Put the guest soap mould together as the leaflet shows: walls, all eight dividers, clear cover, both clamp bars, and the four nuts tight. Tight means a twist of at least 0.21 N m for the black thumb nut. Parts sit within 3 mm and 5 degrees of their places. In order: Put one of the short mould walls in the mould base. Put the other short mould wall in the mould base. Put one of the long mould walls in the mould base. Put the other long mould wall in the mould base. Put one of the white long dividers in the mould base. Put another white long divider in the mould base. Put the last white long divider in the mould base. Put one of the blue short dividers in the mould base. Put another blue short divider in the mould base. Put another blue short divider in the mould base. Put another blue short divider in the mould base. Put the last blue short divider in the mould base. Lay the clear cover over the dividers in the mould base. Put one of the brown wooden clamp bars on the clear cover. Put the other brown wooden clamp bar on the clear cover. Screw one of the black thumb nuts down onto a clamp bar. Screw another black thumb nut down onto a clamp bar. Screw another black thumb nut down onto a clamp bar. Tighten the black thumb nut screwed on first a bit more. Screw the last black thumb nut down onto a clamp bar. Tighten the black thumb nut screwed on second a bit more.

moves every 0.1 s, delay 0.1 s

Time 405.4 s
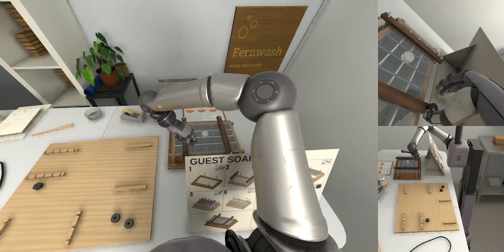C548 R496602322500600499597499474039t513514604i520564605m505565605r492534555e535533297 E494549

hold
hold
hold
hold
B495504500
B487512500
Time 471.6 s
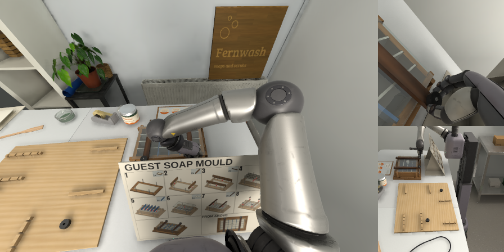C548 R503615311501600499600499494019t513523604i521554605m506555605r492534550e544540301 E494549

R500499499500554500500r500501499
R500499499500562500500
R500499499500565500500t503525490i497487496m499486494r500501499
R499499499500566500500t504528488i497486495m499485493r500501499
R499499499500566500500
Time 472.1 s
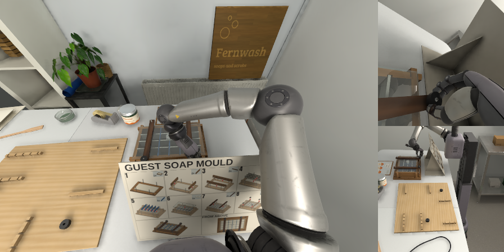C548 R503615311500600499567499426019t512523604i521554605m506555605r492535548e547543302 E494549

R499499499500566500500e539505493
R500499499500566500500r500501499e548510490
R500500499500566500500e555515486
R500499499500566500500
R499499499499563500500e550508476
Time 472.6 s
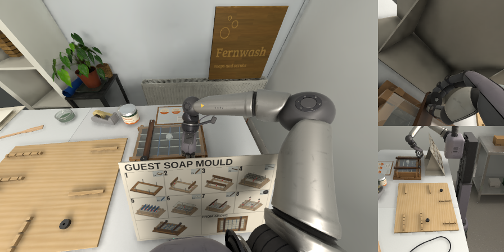C548 R503615311499600500476500403019t513523604i521554605m506555605r492536547e564546299 E494549

R499499499499556500500e543505475
R499499499500545500500
R499499499500534500500
R499499499500522500500
R499499499500512500500
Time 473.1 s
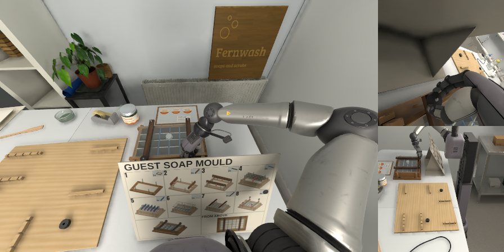C548 R503615311499600500414499448019t513523604i521554605m506555605r492536547e581547290 E494549

hold
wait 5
R498499499
hold
hold
Rt503522492i497490496m499489495
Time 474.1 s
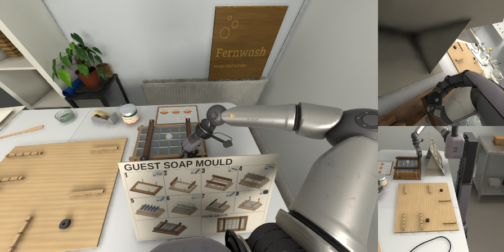C548 R503615311499600500409499458019t513523604i521554605m506555605r492536547e582546288 E494549

Rt501508498i499496499m499496499
Rt500499500i500501500m500501500
R499497499t500498500i501502500m500502500
R499487499t500498500i500503500m501504500
R499475499500498500500t500497500i500504500m500504500
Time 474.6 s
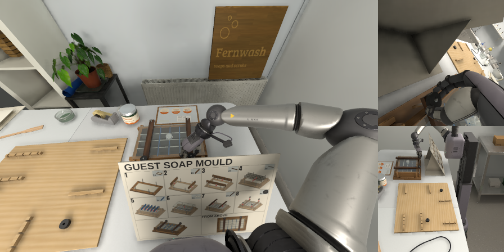C548 R503614311499600500409499458024t513520604i521556605m506557605r492536547e582546288 E494549

R498466501500491500500t500492500i500508500m500507500r500499504
R496465503500481500500t500494500i499507500r500497505
R494475506500471500500r500498506
R493487507500465500500m499502500r500499505
R492497507500461500500r500500504
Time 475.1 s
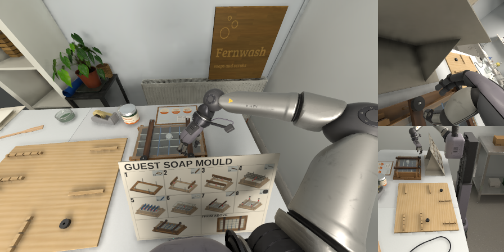C548 R502602312499600500422499438038t513514604i520564605m506564605r492534552e579543289 E494549

R492500507500460500500
R492500506500460500500
R492499506500460500500
R492499506500460500500
R493500507500460499500
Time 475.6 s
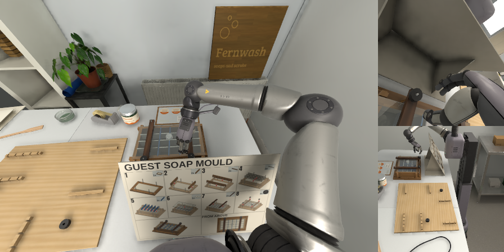C548 R499602315499600499470499405039t513514604i520564605m505565605r492534555e565546298 E494549

R493500507501460499500
R492500507501460499500
R492499507500460500500
R492499506500461500500
R493499506500461500500
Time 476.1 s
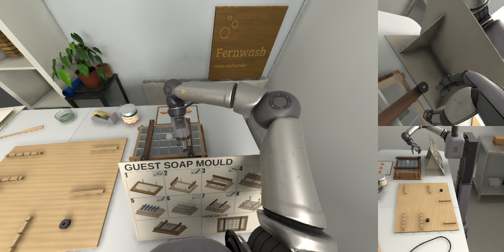C548 R496602319500600499529499404039t513514604i520564605m505565605r492534555e549547304 E494549

R493499506501460500500e472493499
R493500506500460500500e471483493
R493499507501460500500e470474488
R493499506500460500500e471471484
R493499507501460500500e473472482
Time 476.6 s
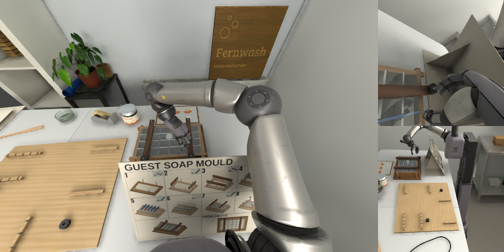C548 R493602322500600499577499436039t513514604i520564605m505565605r492534555e537543302 E494549

R491499510500461500500e473476482
R486499516500463500500e474485486
R477499526500474500500e468502494
R469500535500486500500
R470500535
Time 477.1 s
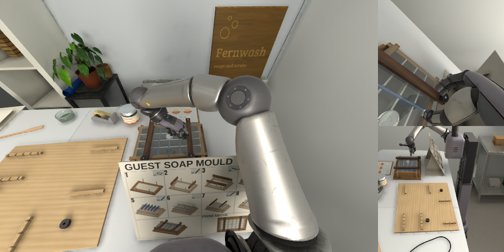C548 R487602330501600499598499482039t513514604i520564605m505565605r492534555e525535297 E494549

R475500529501499500500
R485500517
hold
hold
hold
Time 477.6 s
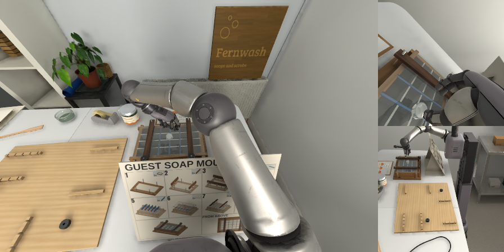C548 R480602339501600499599499484039t513514604i520564605m505565605r492534555e513544297 E494549

hold
R500499499
B498504500
B494511500
B488520500
B484528501
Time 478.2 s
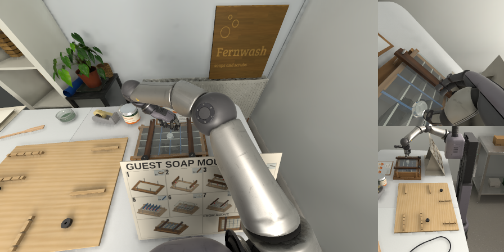C549 R479602339500600499599499484039t513514604i520564605m505565605r492534555e513544297 E494549

B479536501
B476543501
B472549500
B469554501
B466559501
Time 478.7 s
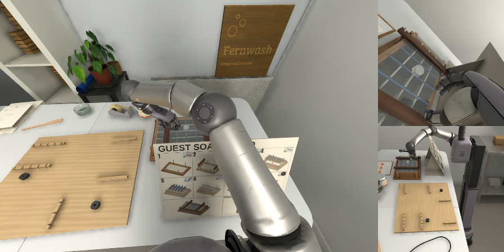C548 R479602339501600499599499484039t513514604i520564605m505565605r492534555e516544298 E494549

B465562501
B464564501
B463564501
B463564501
B465562501
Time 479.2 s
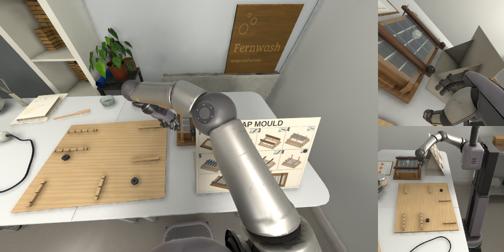C548 R480602339501600499599499484039t513514604i520564605m505565605r492534555e517544299 E494549

B466559501
B468555501
B471551501
B475545501
B478538501
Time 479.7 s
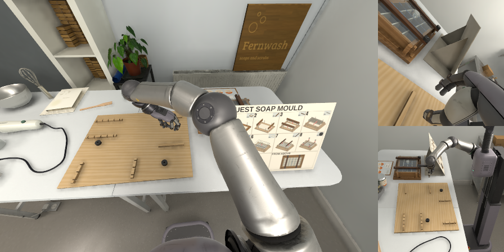C548 R480602339501600500599499484039t513514604i520564605m505565605r492534555e516544299 E494549

B482531501
B487523500
B492515500
hold
hold
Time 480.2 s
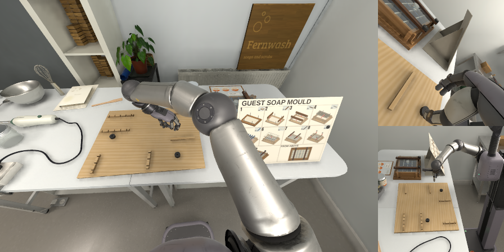C548 R480602339501600500599499484039t513514604i520564605m505565605r492534555e515544298 E494549

hold
hold
hold
hold
R505501488500496500500
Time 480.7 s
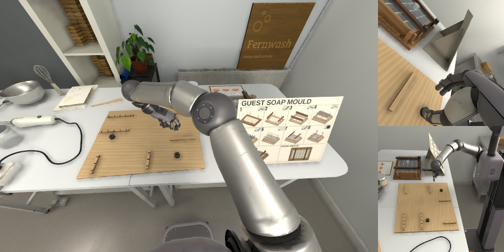C548 R480602339501600500599499484039t513514604i520564605m505565605r492534555e513544297 E494549

R512505477500491500500
R519510463500485500500
R521516456500483500500
R518524460500485500500
R514531470499489500500
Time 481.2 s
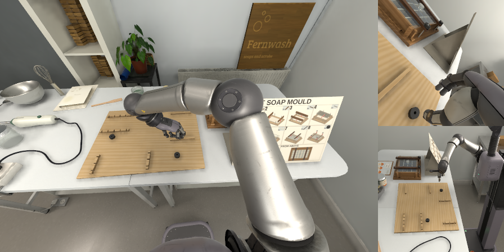C548 R485606327501600500600499501039t513514604i520564605m505565605r492534555e522536296 E494549

R508537483499494500500
R504539492499497500500
R501538496
R500532498
R499521498
